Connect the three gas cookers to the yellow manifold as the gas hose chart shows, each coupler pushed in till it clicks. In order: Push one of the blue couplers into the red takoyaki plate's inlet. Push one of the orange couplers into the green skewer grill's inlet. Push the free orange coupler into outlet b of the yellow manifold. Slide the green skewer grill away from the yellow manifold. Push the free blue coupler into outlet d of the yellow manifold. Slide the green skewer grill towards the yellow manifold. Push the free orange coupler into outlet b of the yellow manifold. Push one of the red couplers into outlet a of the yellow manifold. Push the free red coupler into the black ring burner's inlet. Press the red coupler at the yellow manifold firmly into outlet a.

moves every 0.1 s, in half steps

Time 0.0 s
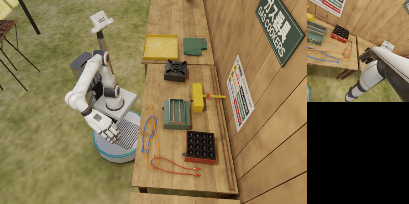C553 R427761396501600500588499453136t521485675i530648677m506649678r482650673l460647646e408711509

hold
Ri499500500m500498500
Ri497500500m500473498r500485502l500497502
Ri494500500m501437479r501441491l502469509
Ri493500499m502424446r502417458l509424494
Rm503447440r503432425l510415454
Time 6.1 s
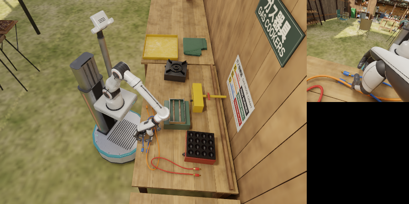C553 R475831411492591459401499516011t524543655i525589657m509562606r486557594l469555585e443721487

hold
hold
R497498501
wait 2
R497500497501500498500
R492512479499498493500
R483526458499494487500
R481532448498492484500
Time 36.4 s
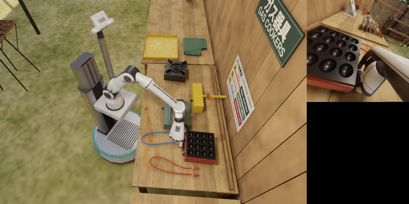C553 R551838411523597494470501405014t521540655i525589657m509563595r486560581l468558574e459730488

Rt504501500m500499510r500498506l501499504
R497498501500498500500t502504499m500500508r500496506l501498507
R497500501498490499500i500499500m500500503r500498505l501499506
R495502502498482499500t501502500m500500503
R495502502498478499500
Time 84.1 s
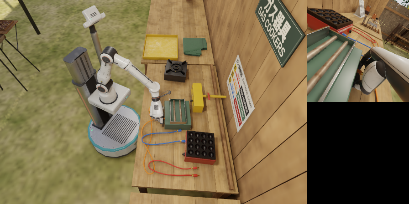C553 R514839462521598498494499400005t525547654i526582657m509564589r486561579l469560572e419715521

Rt501498500i500502500
Rt501498500
Rt500495500i499507500m500499503r500499502l500499502
Rt499494500i499509499m500499508r500496504
Rt499497500m500497510r500498509l501497507
Rt499500500i499502500m500499510r500499506l501498504
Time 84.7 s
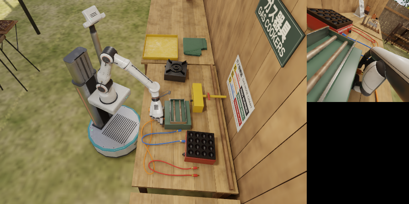C553 R514839462521598498494499400015t525541654i525592656m509562597r486557584l469558575e419715521

Rm500500508r500500504l501498507
R498494499r500500503l501499506
R496472500
R491446500m499500501r500500503
R484430502503492497500r500500503l500500501
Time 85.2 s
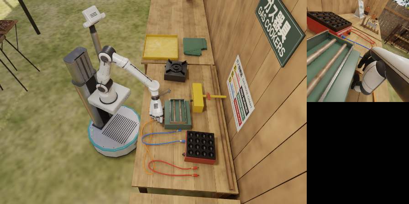C553 R513833462522598498494499400014t524542654i524592657m509561604r486558591l470556584e415714522

R477430503506484496500m500500501r500500503
R475448502509478495500t500502499i500497499m500501500r500500501
R478468506513470495500t500501500i500499500m500501501r500500501
R478480506514466493500t500502500i500498499m500501500
R478482506515468491500t500501501i500499500m500500501
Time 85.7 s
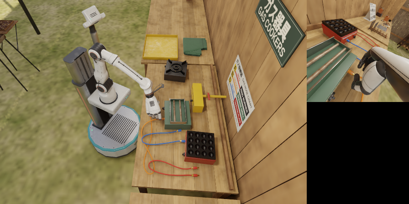C553 R508821464525596512517508402012t524543654i525590656m509562605r486557593l469556584e398711526

R478482506512470492500t500501500i500498500m500500499
R481486505509472493500t500503499i500496499m500500497r500500497l501500497
R482490507509470495500t500499500i500500501m500500501r500500501l501500500
R483494508508468497500t500499500i500501500r500500501
R484496511506466496500l500500502
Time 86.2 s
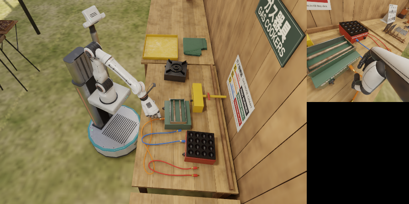C553 R503818467524593527543514411010t524544654i525589657m509561604r486557593l470556583e391710529

R485502513503466497500
R485506515501464498500
R484510517502464501500
R483512519502464501500
R483510519503464499500
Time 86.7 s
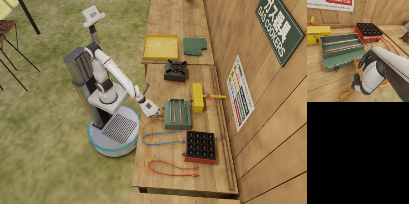C553 R499820472513593535572515433011t524543654i525590656m509562606r486557594l470556585e392710528

R481510518501464498500
R482512516501464498500
R483516514502464496500
R485518509503464493500
R486518507504464491500
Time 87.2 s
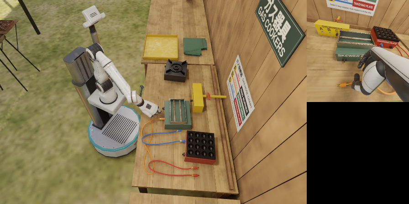C553 R494823476504592538592512462011t524543654i525590656m509562606r486557594l470556585e396711524

R485518504504466491500
R486518503502466490500
R485520504502466490500
R485522504504468491500
R485518504504472491500
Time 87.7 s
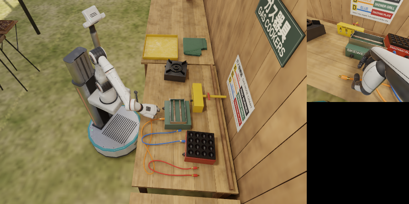C553 R491829478499592540600504493011t524543654i525590656m509562606r486557594l470556585e402712516

R486514503503476493500
R489512504502480494500
R495508502502486496500
R497502501
hold
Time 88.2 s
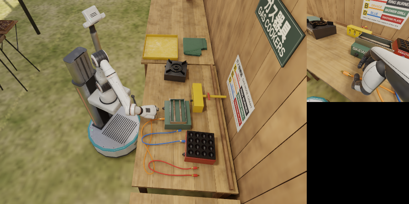C553 R489831479498591541600498509011t524543654i525590656m509562606r486557594l470556585e406714510

R497500501
hold
R498506510
R498518530502502501500
R497528547504504502500
R497532553504506502500
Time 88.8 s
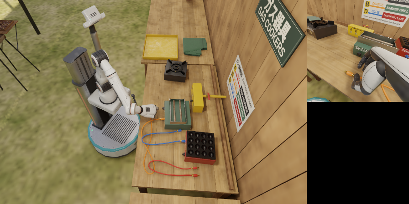C553 R488835484497590543600499508011t524543654i525590656m509562606r486557594l470556585e406714511

R496532544
R497532527503502499500
R497532512
R497528501
R496522498
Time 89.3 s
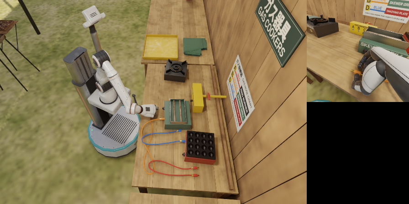C553 R488844491498589545600500506011t524543654i525590656m509562606r486557594l470556585e408714510

R496516500
R497510501
hold
hold
Rt499505501i500496501
hold
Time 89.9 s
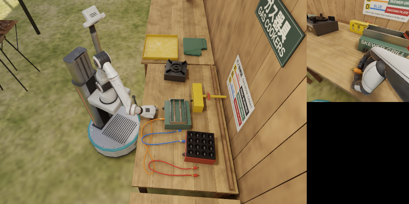C553 R488847491498589545600499505010t525544654i525589656m509562606r486557594l470556585e410715508

Ri500496500
Rt500503500i501495500
Ri501495500
Rt500498500i499500500
Rt500504497i500495497m500500498r500500498l501500499
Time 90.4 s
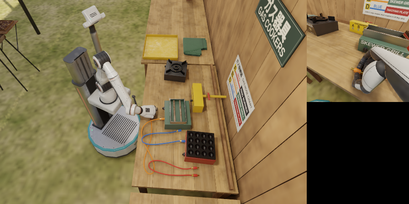C553 R487846491498590544600499505004t525548655i526584657m509562606r486557594l470556585e409715508

Rt501511495i502489494m500500495r500500496l501500496
Rt501517492i503484491r500500496
R499490506t501512495i502489494m500500495r500500496l501501496
R501468518499502502500t501510496i502491495m500500495r500500496l501501496
R506456537498506506500t501506498i501495498r500500496
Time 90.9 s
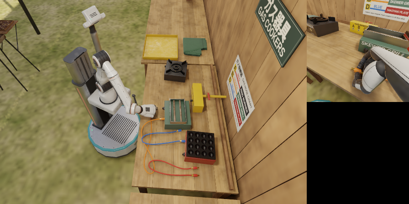C553 R488844493498590544600500505001t525549653i526582655m509562598r486557588l470556579e407714511

R511462559495512511500t501507497i501493497m500500496r500501496l500501497
R517472577495516515500t501509496i501491496m500500496r500501496l500501497
R520478585495518517500t501511495i502489494m500500496r499501496l500501497
R523482582495518517500t502512495i503488494m500500496r499501496l500501497
R524484576495520515500t502514494i503486493m500501497
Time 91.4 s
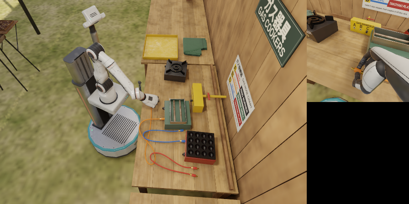C553 R491837510491591541599513491001t524550653i526583655m509562592r486558582l470558575e395711527

R527486564494522513500t502515493i502485492r500502498l500501498
R528488551495524511500t502517493i502483492m500502498
R530490541496526509500r500502499
R533494530496528505500
R537498520497530503500
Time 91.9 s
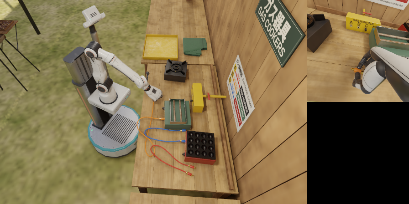C553 R500835525490592539591524467002t524550653i526582656m509564589r486560580l469559572e392710529

R537498516497530503500
R536498513497530503500
R534498513496530505500
R537498514494530504500
R537498514494532504500
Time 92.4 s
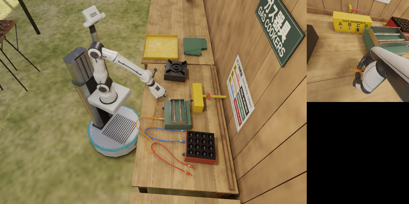C553 R510835529497593537577525442002t523551653i526583656m509564589r486560579l469559572e397711529

R537500514494534504500
R537500514495534502500
R537500514497532503500
R538500512496532505500t505516493i503483490
R541500511494532504500
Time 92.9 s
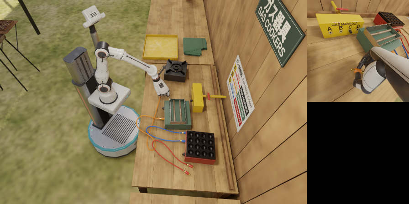C553 R521835533505594533555525420001t522551653i525583657m509564589r486560579l469559572e409712530

R544502510492532503500
R549504504493532501500
R554504497491530500500
R559502491489530500500
R562502488488528497500
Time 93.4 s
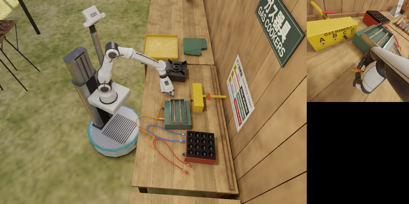C553 R536835534513597523530518406001t523551653i525583656m509564589r486560579l469559572e425717535

R564504482489526495500
R562504479487526494500
R565504476487526494500
R562502479487524494500
R560502478487524494500
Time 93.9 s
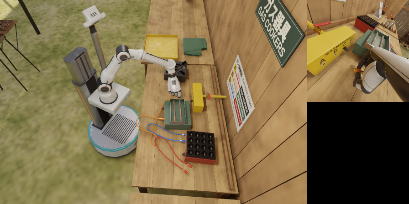C553 R554836528521597508507507401001t523551653i525583656m509564589r486560579l469559572e442727539

R554500480487522494500t506516494
R547502483489520495500
R533502490493514495500
R514502493
Rt504514494i503484491r499501499
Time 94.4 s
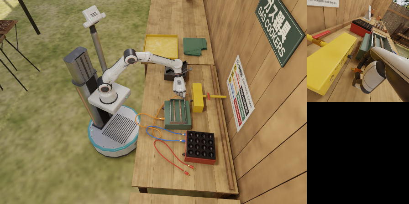C553 R565836525525597498493499400001t524551654i525583657m509564589r486560579l469559572e453737541

Rt504510496i502488493m500500499l500501499
Rt504509497i502489494
Rt504511496i503487493
Rt504513494i503485491m500500501l501499501
Rt504516493i504483490
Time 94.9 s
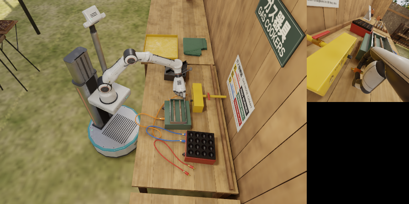C553 R565836524525597497493499400002t525550654i526583657m509564588r485561579l468560571e453737541

R510502502499506502500i503483490
R524506504501510503500
R531510505501510503500i501482489
R528508501502510501500
R517504501t503515494i503484491
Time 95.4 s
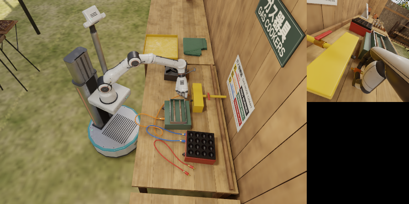C553 R571839525523597496486499401002t525550654i525582656m509564589r485561579l469559572e460745543

Rt503510496i502488493m500500499
Rt503506498i502491495r500501499l500501499
R498498499500500500500t503508497i502490494
Rt503511496i502488493l501500500
Rt503514495i503486492m500500501
